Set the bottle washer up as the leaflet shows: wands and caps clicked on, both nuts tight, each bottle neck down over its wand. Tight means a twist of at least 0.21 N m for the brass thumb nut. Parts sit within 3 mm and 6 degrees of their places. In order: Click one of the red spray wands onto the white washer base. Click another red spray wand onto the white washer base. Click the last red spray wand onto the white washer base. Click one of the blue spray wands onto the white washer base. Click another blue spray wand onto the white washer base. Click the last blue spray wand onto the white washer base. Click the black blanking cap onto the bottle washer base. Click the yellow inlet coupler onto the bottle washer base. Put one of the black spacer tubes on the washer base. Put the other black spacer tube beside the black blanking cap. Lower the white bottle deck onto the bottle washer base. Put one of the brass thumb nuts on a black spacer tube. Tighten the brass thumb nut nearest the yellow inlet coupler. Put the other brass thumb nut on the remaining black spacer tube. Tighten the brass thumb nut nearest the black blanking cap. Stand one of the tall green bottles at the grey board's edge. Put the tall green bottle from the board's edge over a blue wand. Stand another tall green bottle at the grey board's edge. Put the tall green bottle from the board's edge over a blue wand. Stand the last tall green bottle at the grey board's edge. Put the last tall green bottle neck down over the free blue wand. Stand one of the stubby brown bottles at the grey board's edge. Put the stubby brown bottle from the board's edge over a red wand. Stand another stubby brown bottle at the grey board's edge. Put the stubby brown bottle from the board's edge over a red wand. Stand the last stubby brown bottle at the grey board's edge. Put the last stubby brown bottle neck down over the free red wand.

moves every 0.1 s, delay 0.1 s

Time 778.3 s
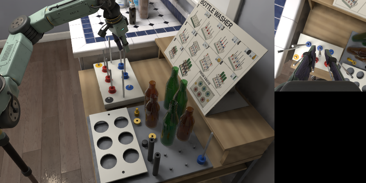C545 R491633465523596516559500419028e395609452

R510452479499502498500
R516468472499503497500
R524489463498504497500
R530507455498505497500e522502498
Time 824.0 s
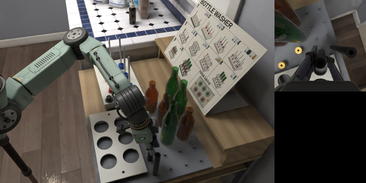C545 R519671356530595498494500400018e450615433

hold
hold
R500494500
R500489499
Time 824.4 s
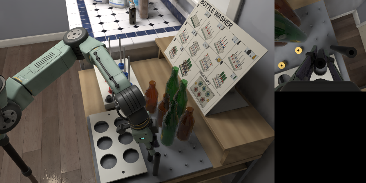C545 R519671356530595498494500400018e450615433

R500487500
R501486500
R500485500
R499483501
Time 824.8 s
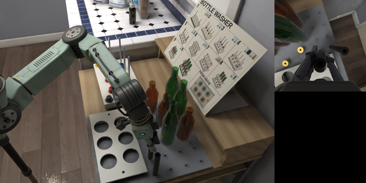C545 R519663356530595498494500400018e450613433

R496481507500499500500e492488502
R492478515500498501500
R486474528500497501500
R482471540500496501500
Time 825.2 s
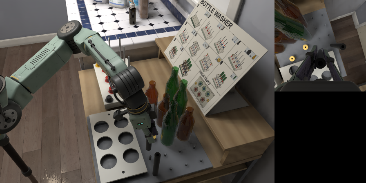C545 R515654363529596499497500400018e443608436

R478470547499495501500e460494523
R475470549499494502500e457493521
R473470550500494502500e456495519
R472471550500494502500e457497516
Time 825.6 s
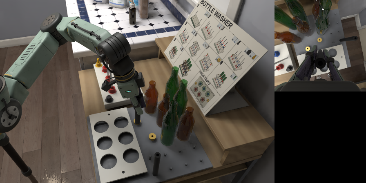C545 R504641384528596500505498400018e424606446

R472471550500494503500e458497513
R473472549499494503500e462498509
R476473550500494502500e464499507
R477474554500493502500e466499505
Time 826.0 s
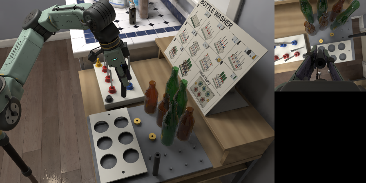C545 R492628406526597501514497401018e406606450

R478477558500493502500e464494502
R480481559501494501500e461488498
R481483561501493500500e466492498
R483485560501493499500e475499499
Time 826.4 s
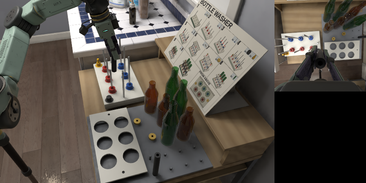C545 R482619432524597503524497403018e391603450

R487488561502493499500e482502500
R489489563502493499500e488502500
R490491564502494499500e492499499
R491493566503494498500e497500500
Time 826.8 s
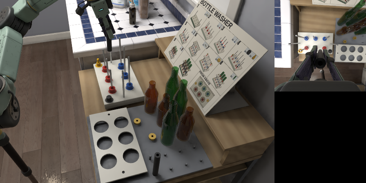C545 R476614459525597507533498406018e385603450

R493495565503493498500e501500500
R493498562502493499500e505499500
R493503556502494499500e505501501
R493510547502495499500e503504502
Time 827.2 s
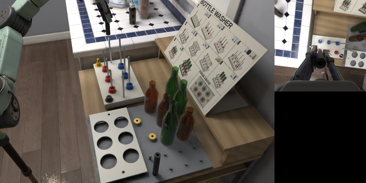C545 R472613486526596511542499409018e386604450

R495518531
R499523516502499500500
R501520506
R500515501500499500500
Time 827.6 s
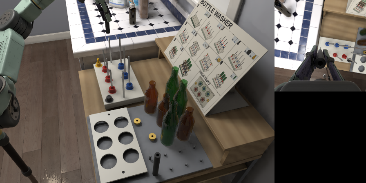C545 R471621495526596514544501410018e385609452

R500507498
hold
hold
hold
R500501500
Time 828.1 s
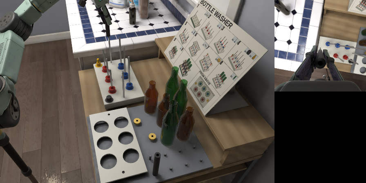C545 R471623495526596513545500411018e384610452

R500503499
R501505498
R501505498
R500505499
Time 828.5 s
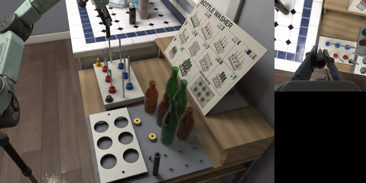C545 R471625494526596513545500411018e384611452

R500505500
R500507500500500500500
R500500500
R500500501
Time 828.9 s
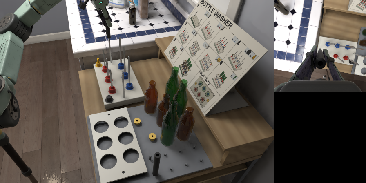C545 R471625494527595514545501411018e383612452

hold
hold
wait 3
R500499501
R501498501
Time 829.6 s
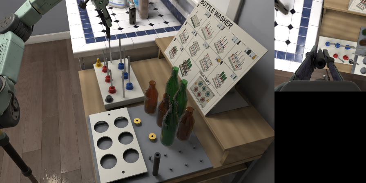C545 R471625494526596513545500411018e384611452

R501500500
R500503500
R500506500
R500506500
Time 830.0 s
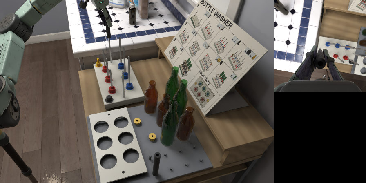C545 R471626494526595514545500411018e384612453

R500505500
hold
hold
hold
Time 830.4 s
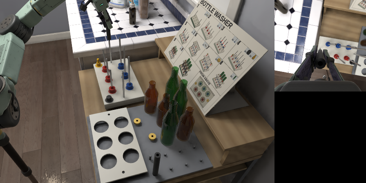C545 R471628494526596513545500411018e383613453

R500509499
R500520499
R500528500e490515502
R499531501
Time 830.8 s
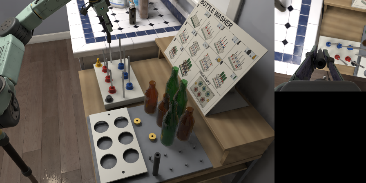C545 R471635494526595514545501411018e381617453

R498532501
R498532500
R499533500e490518500
R499533499e492516500
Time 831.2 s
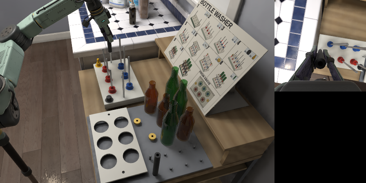C545 R471650494527595514545500411018e377626454

R499531499e493517500
R499527499e495516500
R499522499e497511500
R499515499
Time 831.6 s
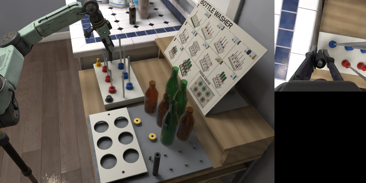C545 R471663494527595514545501411018e375633454

R499508499
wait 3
R500500500500500500500
hold
hold
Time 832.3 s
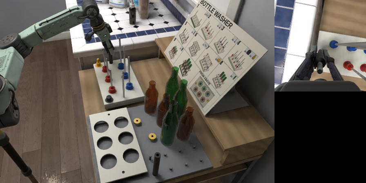C545 R471664494527595514545501411018e375634454

hold
R500499500500500500522
hold
hold
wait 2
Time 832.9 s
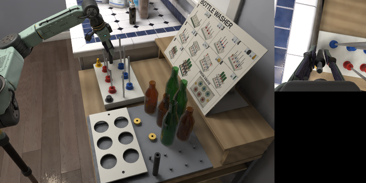C545 R471664494527595514545500411038e375634454

hold
hold
hold
R500495500
R499484499
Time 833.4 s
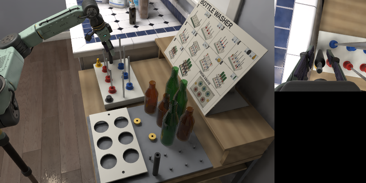C545 R471664494527595514545500411039e375634454

R500470499
R502459499e509474500
R503449498e512468499
R504440494500500501500e518464498
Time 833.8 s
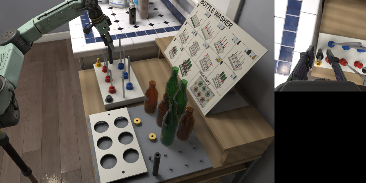C545 R471649494527595514545500411040e378623454

R505437489e517462495
R505443483500500501500e516466494
R505455474501500501500e511472494
R507477463501500502500e504482495
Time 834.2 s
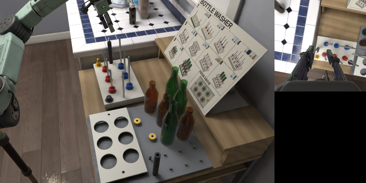C545 R474621486525596514545502411040e385609452

R511497452e502493498
R515513443500500502500e497493497
R517522438e498489496
R518523437499500501500e507495499
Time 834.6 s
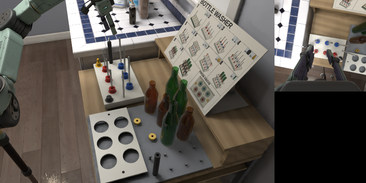C545 R480625462523596516545504411040e384604450

R520520436498500500500e516497500
R521517433497501500500e521497500
R518512435e527500501
R518508435498501499500
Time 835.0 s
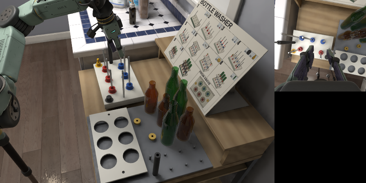C545 R488631437522596514545503411040e393603450

R519505438497501499500
R519504440497501499500e534491492
R519503437497501498500e536487488
R517500436e540489486
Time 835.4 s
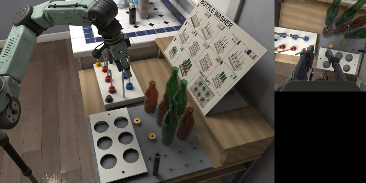C545 R496634410524596511544500410040e409599447

R516499434498501499500e547493483
R517504434e556503481
R517511438500500499500e554503477
R517519436501500499500e553501471
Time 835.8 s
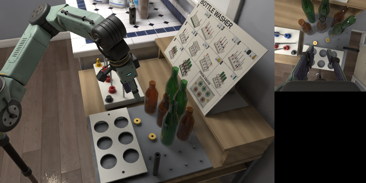C545 R504635381525596510543498410040e432597438

R517523437e555509467
R518524438501499499500e553509462
R517524443501499499500e544504460
R515523452501500499500e533502464
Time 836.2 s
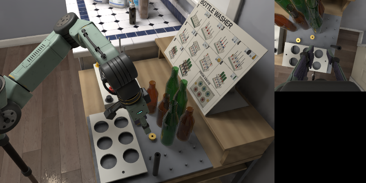C545 R513646350525596513544500410040e455599422

R513522464500500499500
R511521479500500499500
R510521493
R509523501
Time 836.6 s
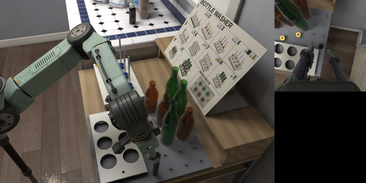C545 R517654340526596514545501410040e463602413

R509526504
R508528505e502511504
R508527505
R507524504
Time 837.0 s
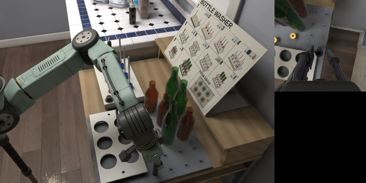C545 R521666341526596514544501410040e465608414

R506519502
R503509501
hold
hold
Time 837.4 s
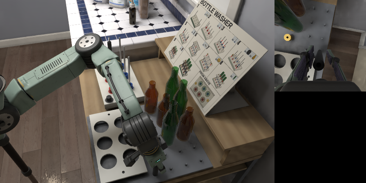C545 R523672342526596514544501410040e466611415

hold
R499498500500500500469
R498497501
hold
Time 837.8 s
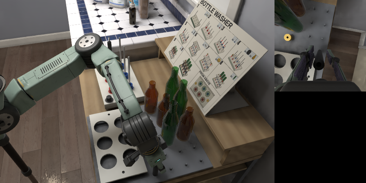C545 R523672342526596514544500410036e465611415

hold
R500500500
hold
hold
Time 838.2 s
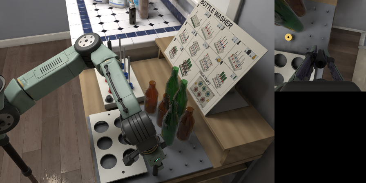C545 R523671343526596514544501410019e465611415

hold
R500493500
R499487500
R499485500
